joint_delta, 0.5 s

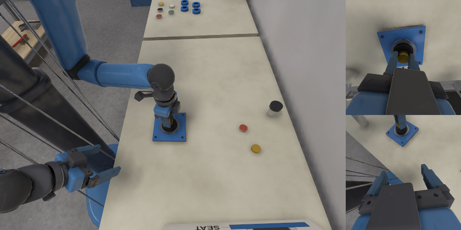R joints -29 -30 132 38 -78 -58, 237 24 127, 4 70 -71, 100 -5 0, 94. L joints 19 -26 129 0 -103 1, 262 277 56, 0 0 -100, 34 -94 0, 31. Torso joints 762. Base. Camera 540 35 634, -40 39 -83, 76 64 -7

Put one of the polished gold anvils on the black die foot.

L501500498500502499494 B500500500
